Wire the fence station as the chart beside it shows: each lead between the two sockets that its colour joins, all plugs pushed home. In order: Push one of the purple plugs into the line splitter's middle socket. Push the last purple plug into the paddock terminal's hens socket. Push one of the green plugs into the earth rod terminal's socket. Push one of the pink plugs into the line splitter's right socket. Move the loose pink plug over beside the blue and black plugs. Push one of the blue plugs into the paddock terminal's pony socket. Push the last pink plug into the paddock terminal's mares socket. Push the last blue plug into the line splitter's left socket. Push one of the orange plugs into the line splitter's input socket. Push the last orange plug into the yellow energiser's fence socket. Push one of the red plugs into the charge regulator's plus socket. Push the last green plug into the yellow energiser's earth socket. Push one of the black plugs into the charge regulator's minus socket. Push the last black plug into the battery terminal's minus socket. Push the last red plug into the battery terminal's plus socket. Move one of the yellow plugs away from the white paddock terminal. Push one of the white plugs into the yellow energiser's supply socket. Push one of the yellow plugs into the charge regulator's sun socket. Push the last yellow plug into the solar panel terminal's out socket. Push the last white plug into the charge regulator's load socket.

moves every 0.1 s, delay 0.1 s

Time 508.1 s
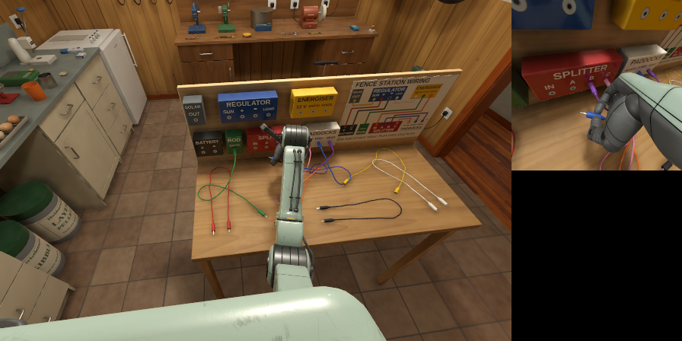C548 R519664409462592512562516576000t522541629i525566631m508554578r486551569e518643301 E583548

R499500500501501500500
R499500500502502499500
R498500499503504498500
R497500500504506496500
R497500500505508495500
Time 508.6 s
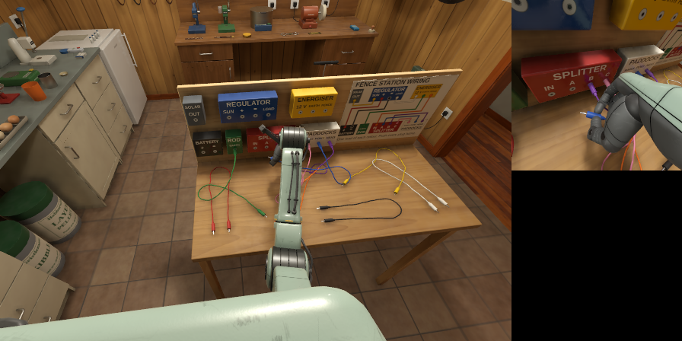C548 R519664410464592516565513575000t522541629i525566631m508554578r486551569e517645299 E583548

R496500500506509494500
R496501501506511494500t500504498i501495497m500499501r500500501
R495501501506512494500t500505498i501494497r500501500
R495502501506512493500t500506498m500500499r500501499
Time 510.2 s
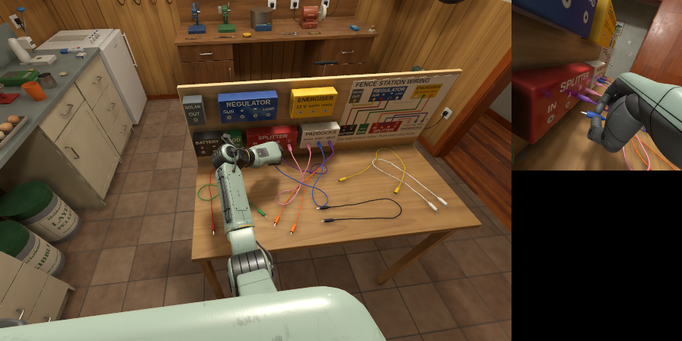C548 R516666416527585546592464513000t522541629i525566631m508554576r486552568e494644299 E583548

R497501504501509494500t500504498m500500501
R497500506501507496500r500499501
R498500508501505498500i501496497m500500502
R498500509500503499500t501504499r500499502
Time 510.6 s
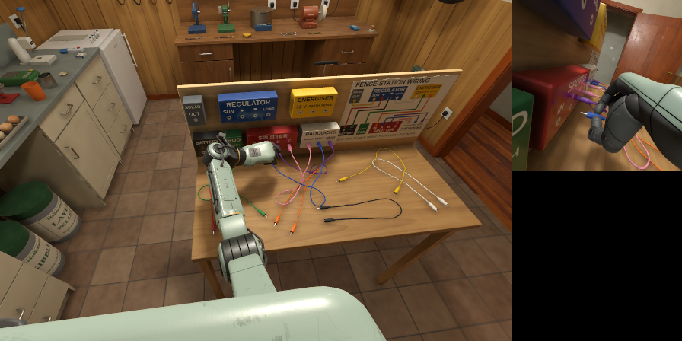C548 R515667419541580543589455499000t522541629i525566631m508554576r486551568e490636306 E583548

R499500509
R499499506m500500501
R500500503
R500499502
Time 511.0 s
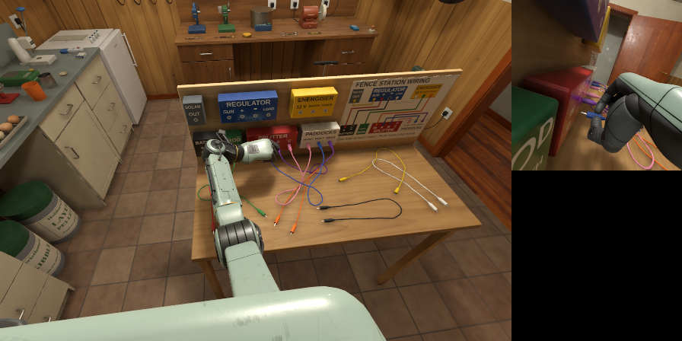C548 R515667422543580542589454496000t522541629i525566631m508554578r486550570e488631310 E583548

hold
hold
hold
R500499500501500500500
R499499500502500500500
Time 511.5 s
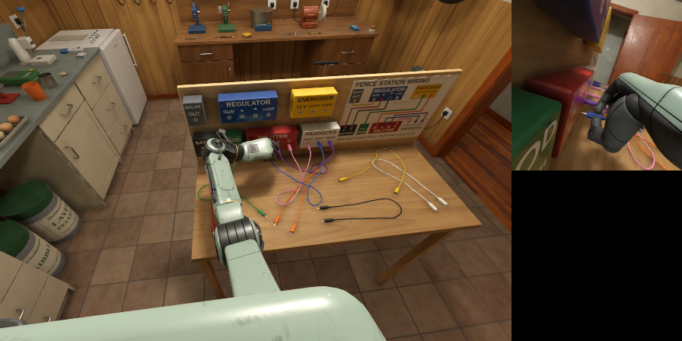C548 R515667423543580542589454497000t522541629i525566631m508554578r486550570e488630311 E583548

R499499501502500500500
R500499501
R500499502501500500500
hold
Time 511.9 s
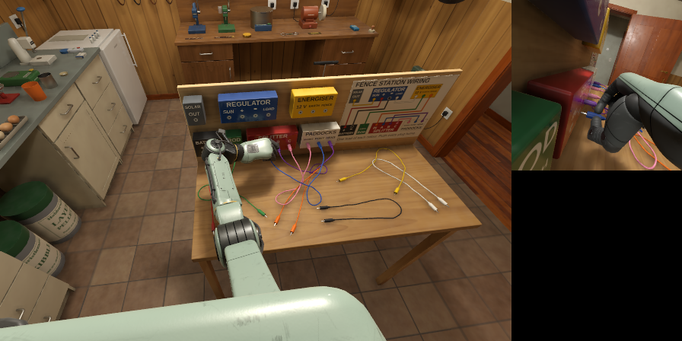C548 R515666423543579544589454496000t522541629i525566631m508554578r486550570e488630311 E583548

R500499502
hold
R500500501
hold
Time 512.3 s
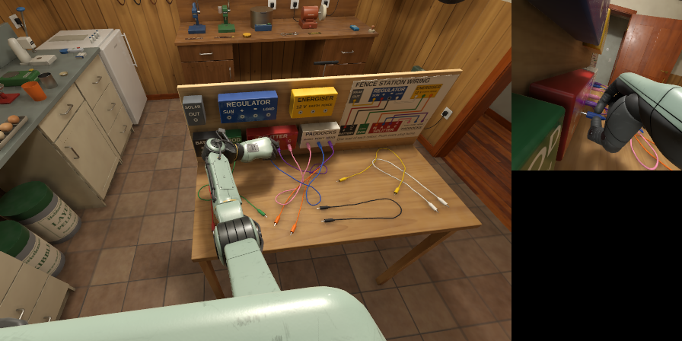C548 R515666424543579545589454495000t522541629i525566631m508554578r486550570e488629312 E583548

hold
hold
Rt500506497i501494497
R500499500m500500499r500501499
